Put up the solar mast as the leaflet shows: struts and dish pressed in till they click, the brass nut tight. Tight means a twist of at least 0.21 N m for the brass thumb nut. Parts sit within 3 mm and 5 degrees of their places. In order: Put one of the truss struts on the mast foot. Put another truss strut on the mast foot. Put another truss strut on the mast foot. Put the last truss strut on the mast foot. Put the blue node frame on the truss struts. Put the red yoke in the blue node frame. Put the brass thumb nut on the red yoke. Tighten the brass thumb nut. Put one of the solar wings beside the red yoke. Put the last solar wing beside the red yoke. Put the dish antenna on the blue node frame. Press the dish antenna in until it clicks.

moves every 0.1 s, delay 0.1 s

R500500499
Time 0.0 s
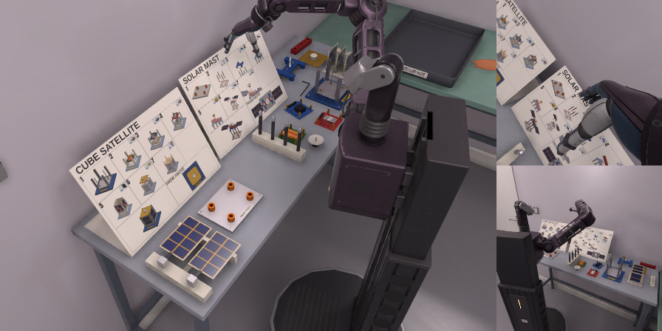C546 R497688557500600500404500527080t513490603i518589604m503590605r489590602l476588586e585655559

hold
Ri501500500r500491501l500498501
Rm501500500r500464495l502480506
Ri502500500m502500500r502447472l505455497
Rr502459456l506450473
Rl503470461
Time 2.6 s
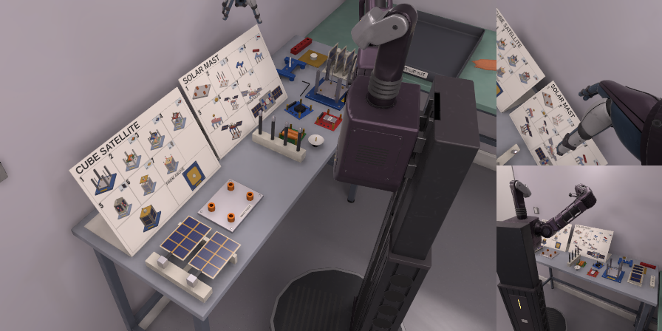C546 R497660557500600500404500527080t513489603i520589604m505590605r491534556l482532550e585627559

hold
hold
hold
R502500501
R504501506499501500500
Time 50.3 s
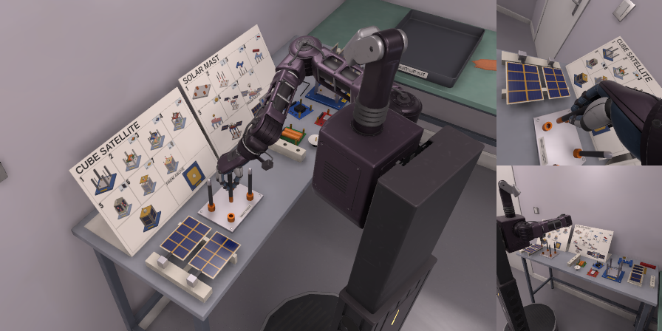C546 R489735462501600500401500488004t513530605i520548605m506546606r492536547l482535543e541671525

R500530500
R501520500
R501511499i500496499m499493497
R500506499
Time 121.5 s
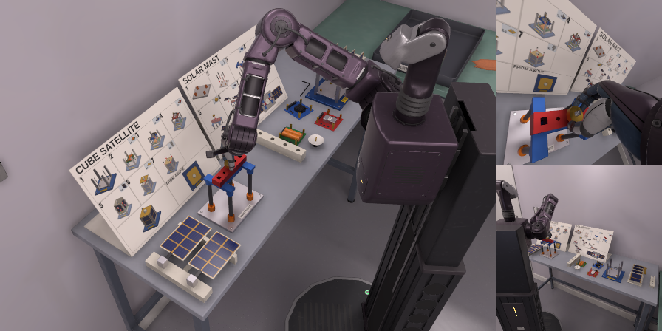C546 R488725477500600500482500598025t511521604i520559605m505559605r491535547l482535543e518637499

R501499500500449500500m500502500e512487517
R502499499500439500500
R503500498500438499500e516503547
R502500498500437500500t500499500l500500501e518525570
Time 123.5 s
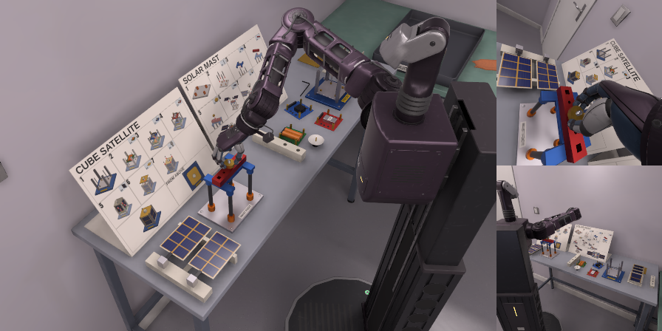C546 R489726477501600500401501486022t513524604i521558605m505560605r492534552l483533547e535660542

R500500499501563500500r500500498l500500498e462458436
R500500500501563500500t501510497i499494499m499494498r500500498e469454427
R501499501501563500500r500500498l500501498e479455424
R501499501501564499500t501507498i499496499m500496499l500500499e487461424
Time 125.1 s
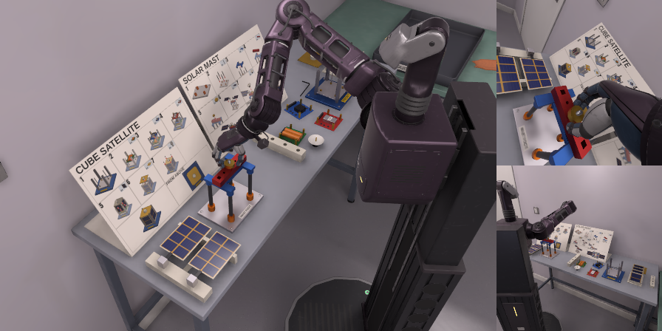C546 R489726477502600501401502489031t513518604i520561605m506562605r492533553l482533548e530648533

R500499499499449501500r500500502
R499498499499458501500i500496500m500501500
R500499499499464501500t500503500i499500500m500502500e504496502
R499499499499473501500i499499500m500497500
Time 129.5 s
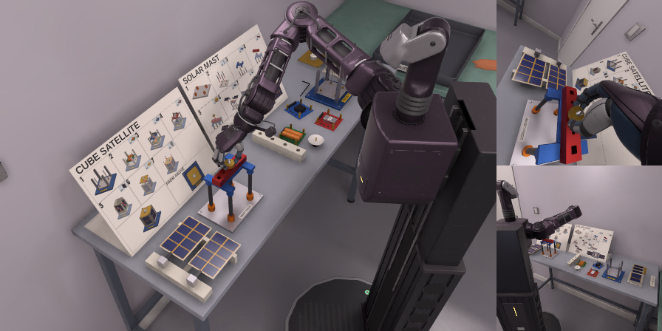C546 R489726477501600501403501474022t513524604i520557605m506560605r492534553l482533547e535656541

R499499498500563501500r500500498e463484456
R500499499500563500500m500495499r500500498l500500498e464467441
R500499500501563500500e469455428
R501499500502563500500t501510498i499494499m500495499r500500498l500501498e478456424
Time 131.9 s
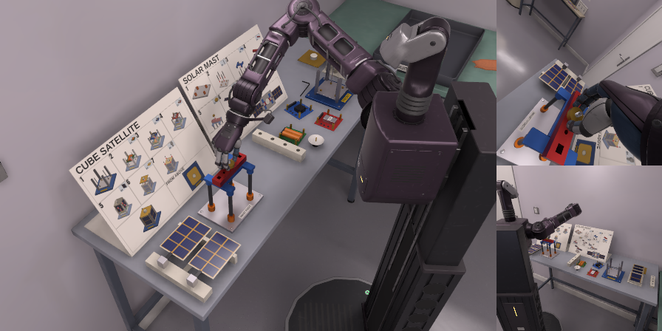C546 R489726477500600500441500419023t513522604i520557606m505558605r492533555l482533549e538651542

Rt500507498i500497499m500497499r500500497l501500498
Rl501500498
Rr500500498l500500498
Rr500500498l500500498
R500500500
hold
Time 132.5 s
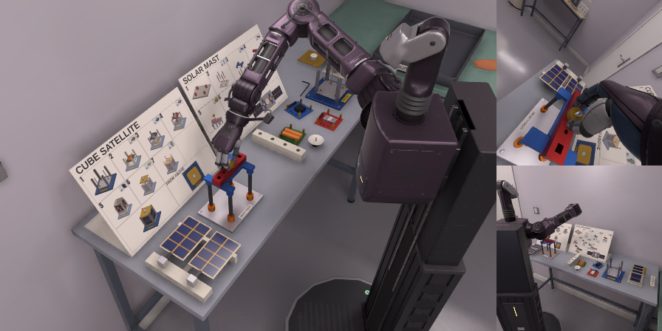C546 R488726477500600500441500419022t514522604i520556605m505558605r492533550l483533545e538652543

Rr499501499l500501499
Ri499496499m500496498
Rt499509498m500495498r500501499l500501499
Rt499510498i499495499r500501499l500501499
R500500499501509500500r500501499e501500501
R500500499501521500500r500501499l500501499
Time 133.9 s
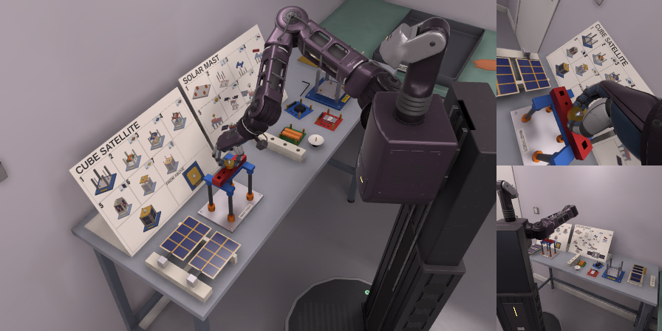C546 R488726477501600500401501513022t513522604i520557605m506558605r492536547l482535543e528655534

R501499501501563500500t501510498e477457423
R501499501501563500500t501507498i500496499m499496499e486462424
R501499501501562500500t500503500i500499500m500499500e491475435
R501499500501555500500t499499500i500501500m500501500
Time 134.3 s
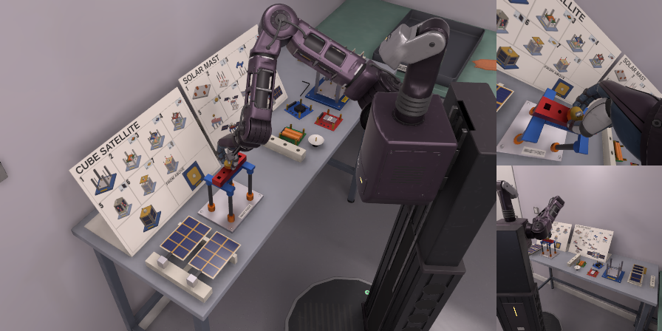C546 R488726477501600500442501582022t514522604i520556605m506558605r492536547l482535543e519639507

R502499500500517500500t499497500i500504500m500504500e498497484
R502500500500474500500m500503500
R502500500500446500500
R503499498500438500500m501500500e514495538
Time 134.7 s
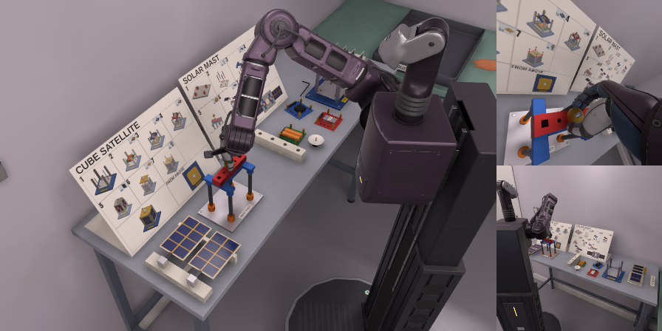C546 R488726478500600500469500595029t513518604i520560605m506561605r492536547l482535543e518636498

R502499498500436500500e516512560
R501500498499436500500m500499500e520530579
R501500499499436500500t500499500i500501500m499500500r500498502l500500502e527544585
R501500500499438500500r500498505l500498504e534549578
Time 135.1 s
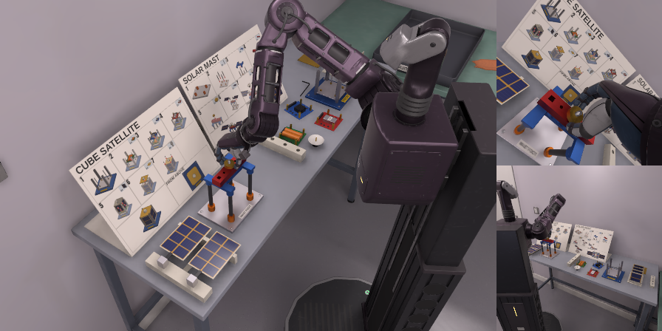C546 R488726477501600501409501542030t513518604i520560605m506561605r492536547l482535543e524639517

R501499500500437501500l500499503e538545565
R501499500500439501500t500504500i500496500m500496500r500500506l501498505
R500499499499448501500
R499498498498458501500t500504500i500496500m500498500
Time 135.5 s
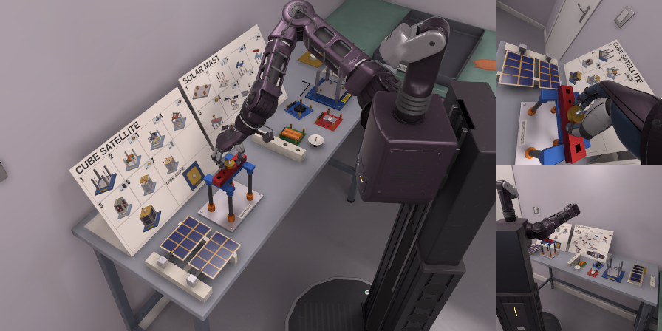C546 R489726478502600502407502464029t513518604i520560605m505561605r492534553l482533547e536653541

R500498499499465501500t500504500i500501500m500501500l500500501e504488498
R500498500499474501500t500502500i499499500m500499500e502499501
R500499499500494501500t500507499i499497500m500496499r500500499l500501499e503508506
R501500499500515500500t500510497i499494499m500493498r500500497l501500498e503518509
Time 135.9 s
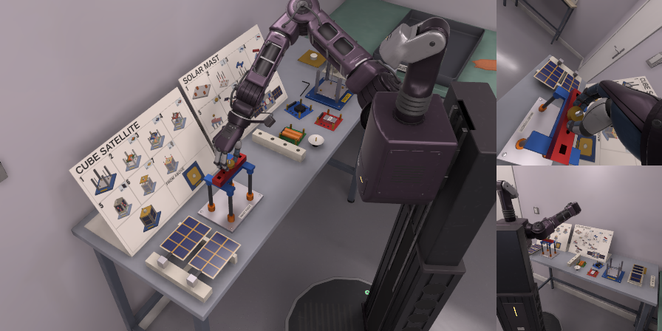C546 R488726477500600501435501424025t513521605i520559605m505560605r492534555l482532550e538650542

R501500498500529500500t500507498i500496499m500495499l501500498e503525511
R500500499500537500500t501508498i500495499m500494499r500500498l500500498
R500500499500548501500t502509498i499495499r500500498l500500498
R500499499500557501500t503510498i499494499m500493498r500500498l500500498
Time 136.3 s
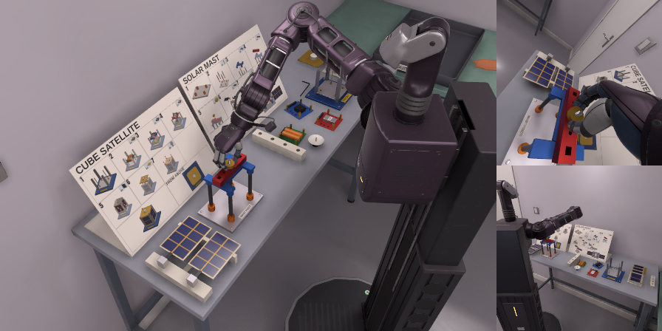C546 R488726477501600501416501446023t511522604i520557605m506558605r492534553l483533548e539657544

R500499498500562501500t502511497r500500498l500500498e466494466
R500500498500563500500r500500498e461473450
R500500498501562500500r500500498l500501498e462457434
R500499499501562500500r500500498e470453427
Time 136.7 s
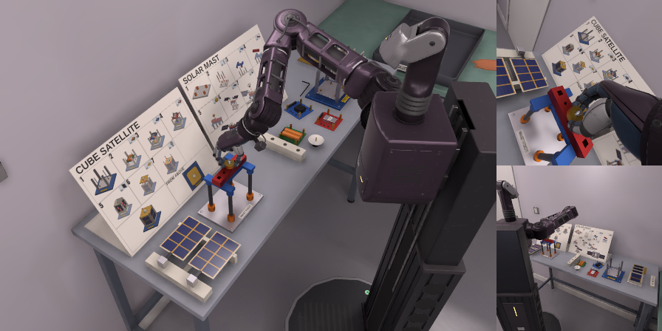C546 R488726477501600500402501520022t512522604i520557605m506557605r492534550l482533545e528656534

R501499500501564500500e479454423
R501499500501564500500t502507499i499497499m500496499e487463425
R500499500501564499500t500501500i500499500m500499500r500500501e491477436
R500499500501546500500t500498500i500502500m500502500l500500501e496486454
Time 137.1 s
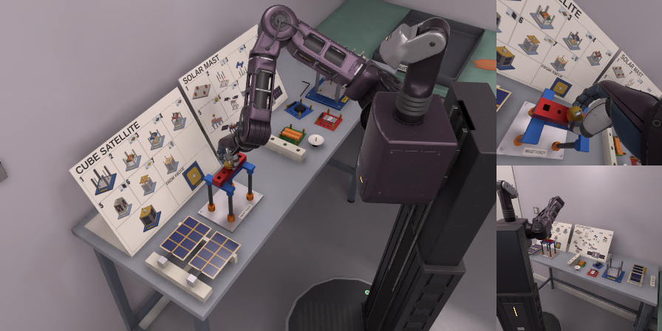C546 R488726477500600500447501585022t512522604i520557605m506557605r492534548l482534544e519640506

R500499499500504500500t500497500i500504500m500504500
R501499500500464500500t501497500i500504500m500504500
R502499500500442500500e512491530
R503499500500437500500i500502500r500500502l500500501e513502548
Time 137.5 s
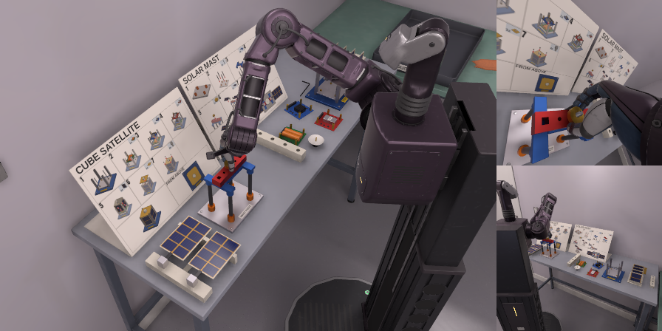C546 R488726477500600500464500593029t511518604i520560605m506561606r492534549l482534545e519635497

R502500498500437500500t501499500e515519567
R501500498499437500500l500500501e522534580
R500500499499438500500r500500502l500500501e529547582
R500499500500438501500l500500501e536549575
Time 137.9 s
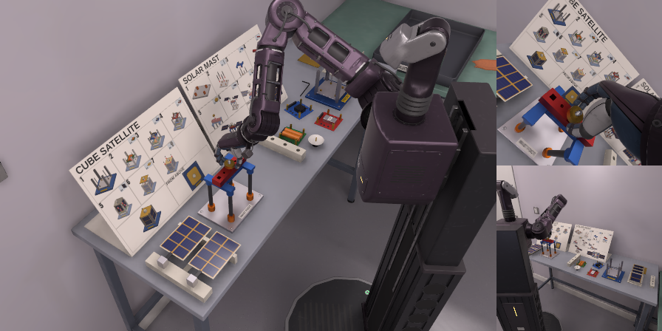C546 R488726477501600500407501536032t512517604i520562606m506562606r492534551l482534546e525640520

R501499500500440501500l500500501e536544559
R501499500500442501500t500505500i500494500m499494500r499500503l501499504
R500499499499451501500
R499499499499459501500i500494500m500499500
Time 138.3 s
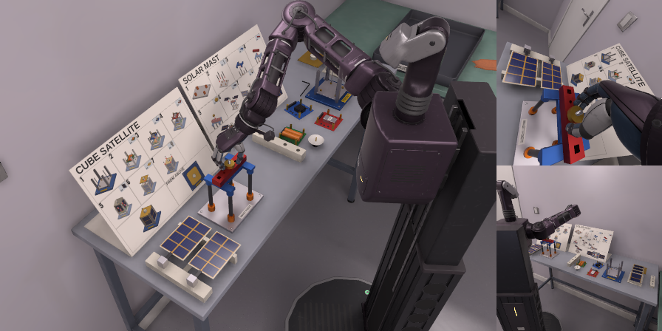C546 R489726477501600502409502459030t512518604i520561606m506561606r492534553l482533548e536654542

R500499499499465500500t500504500i499499499e504495501
R500498500499473500500t500502500i499498500m500496499
R499499500t500507498i499496499m500494498r500500498l500500499
Rt500511497i499493499m500492498l500500498
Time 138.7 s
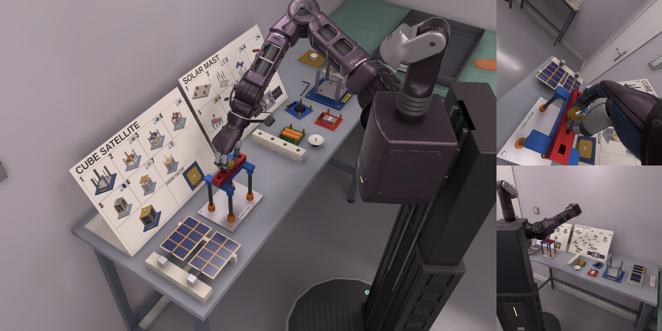C546 R489726477500600501438501422024t513521605i520558605m505559606r491534556l482533550e539652543

R500500499500499501500t499511497r500500497
Rt498511497i499493498l501500498
Rr500500498l501500498
R500500499500502500500r500500498
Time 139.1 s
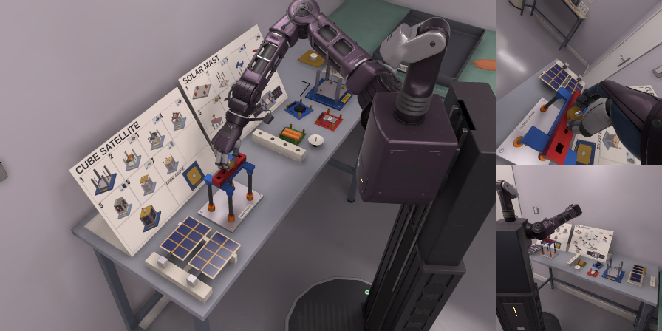C546 R488726477499600500441500419022t514522604i520556606m505557606r491534553l482533548e539653543

R501500499500512499500r500500498l500500498e502504503
R501500499501524499500e503514507
R501500499500532500500r500500498l500500498e502525508
R500500500500540500500
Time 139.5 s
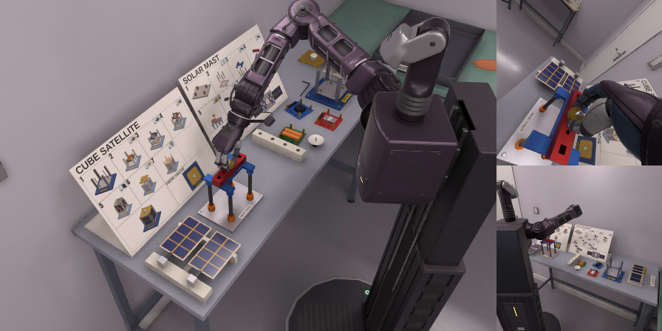C546 R489726477501600501431501428022t512522604i520556605m506558606r492533551l482533546e539655544

R499500500500550500500
R499500499500559500500i500495499m499492497r500501498l500501499
R500499499500562501500e465493465
R500500499500563501500e461471451
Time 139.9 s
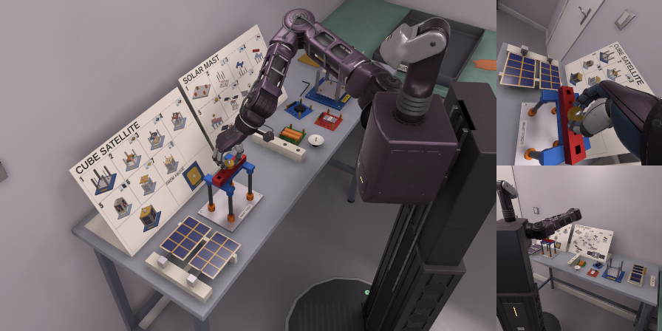C546 R488726477501600500402501481022t512522604i520556605m506558606r492534549l482533544e535661542

R500500500501563500500e462454434
R500499500501563500500e470450426
R501499501501563500500r500501499l500501499e478458425
R501499501501563500500t500506499i499498500m500496499r500501500e486468432
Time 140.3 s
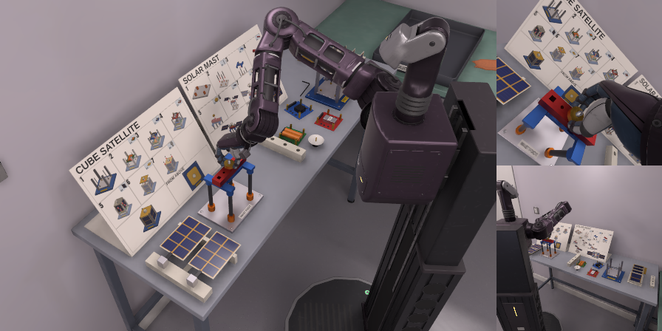C546 R488726477501600499419501559021t512522604i521556605m505557605r492534548l482534544e521648520

R502499501501563500500t500501500i500499500m500499500r500499500l500500501e492475436
R502499500501542500500t500499500i500502500m500502500r500499500l500499501e497483455
R501499499500499500500t500497500i500504500m500505500
R501499499500460500500i500504500e510486509
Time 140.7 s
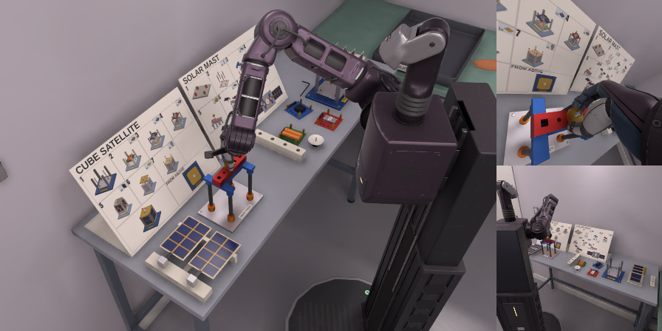C546 R488726477500600500482500598025t511520604i521557605m505559606r492534548l481534544e518636497

R502500500500441499500i500503500
R503500499500437499500t500499500e514500546
R503500498499436499500e516519570
R502500498499437500500i500501500r500500503l501500501e521537582
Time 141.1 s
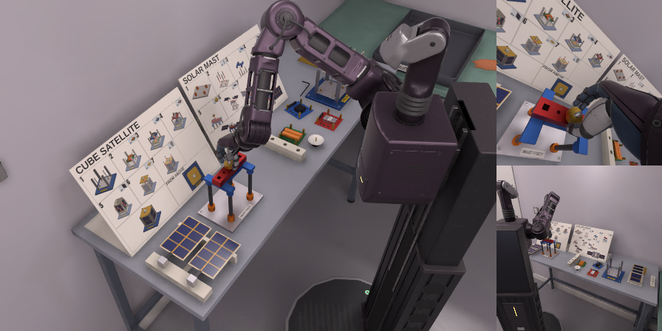C546 R488726478501600501428500569031t512517604i521560605m505562605r492534547l481534544e521634505

R501500499499437501500t501500500i499501500r500499503e530547584
R501499499499438501500r500500505l501499504e536549575
R501499500499439501500r500500504e537542559
R500499500499443501500t500505500i500494500m500495500r500501505l500499504
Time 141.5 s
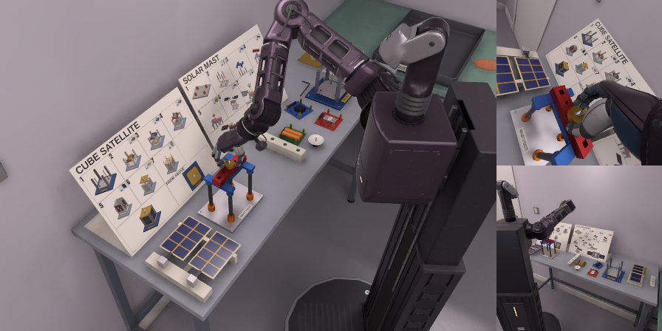C546 R489726477502600501400502495031t512517604i520561605m505562605r492533551l482533546e531649534

R500499499499452501500l500500503
R499498498499461501500t500505500i500497500m500494500
R499499499499466501500t500504500i500500499m500501500e503494500
R500499499499481501500t500504499i499496499m500498499r500500499e503505504
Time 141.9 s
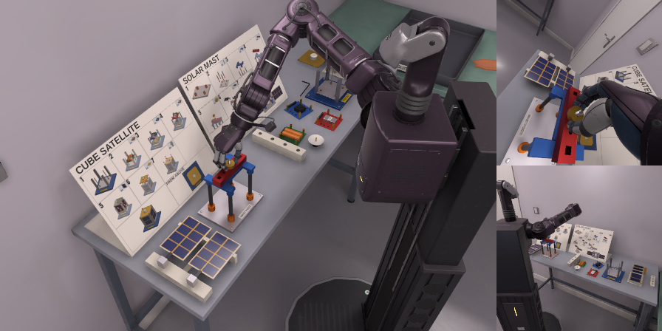C546 R488726477501600501424501435024t513521605i520558606m505558606r492534556l482533550e538651542

R501499499500504501500t500508498i499494499m500496498r500500498l500500498
R501499499500523500500t500511497i499492499m500494498r500500497
R501499499500532500500t501511497m500494498l501500498
R501499499500542500500t502511497r500500498l501500498
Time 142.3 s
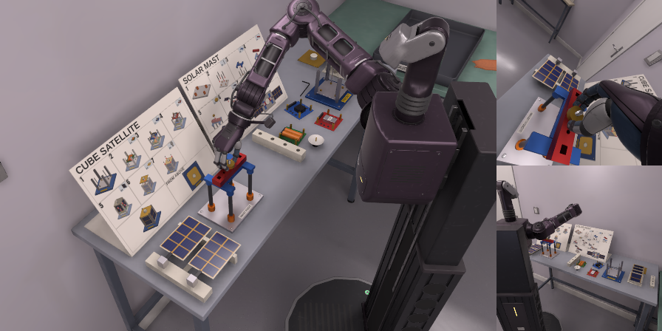C546 R488726477500600501427501432023t512522604i520557606m505558605r492534554l482533549e538652543

R500499499500553500500r500500498
R500499499500560501500i499493498r500500498l500500498e472505477
R500499498500563501500e464490461
R500499498501563500500t502511497r500500498l500500498e462471444
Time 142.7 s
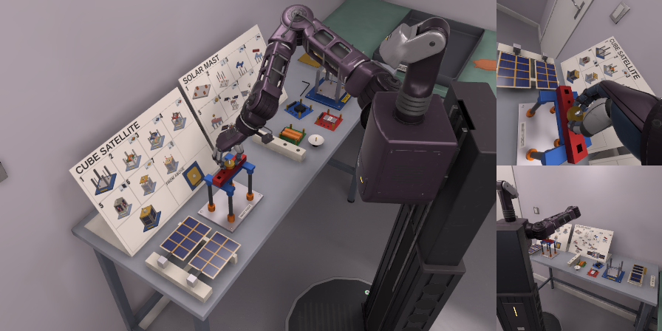C546 R488726477501600500401501489022t512522604i520557606m505557605r492534551l483533547e533657540

R500499498501563500500e466459431
R501499499501564500500r500500498l500501498e474455423
R501499500501563500500t503510498i499495499m500496499e484459423
R501499500501564500500t501504499i500498499m500498499l501500500e490469429
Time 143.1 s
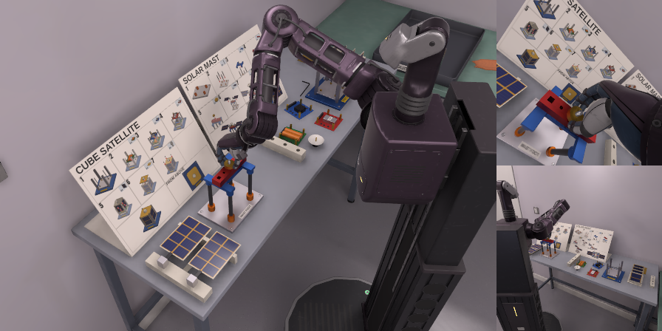C546 R488726477500600499424501564022t511522604i520557605m505557605r492534549l482533544e520645516

R500498500501561500500t500499500i500501500m500501500r500500501l500499501e493485446
R500498499500527500500t500497500i500503500m500503500
R500499499500482500500t500496500i500504500m500505500e506490500
R501500500500449499500e510491524
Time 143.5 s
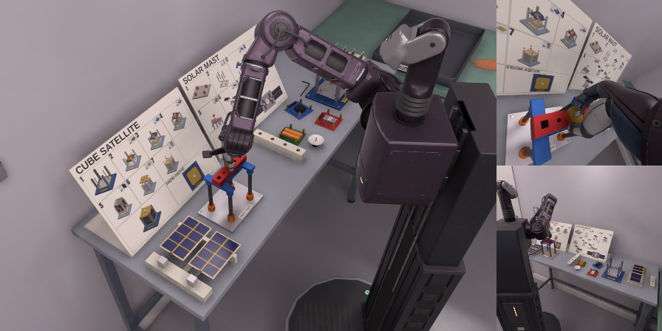C546 R488726477500600500483500599026t511519604i521558605m505559605r492534549l482533545e518637496

R502499500500439500500i500502500m500501500
R503500499500437500500t501500500i500502500r500500502l500500501e514510558
R502500498500437500500t501500500i499501500r500500503e518527574
R501500498499438500500t501500500m500501500r500500503l500501503e525543584
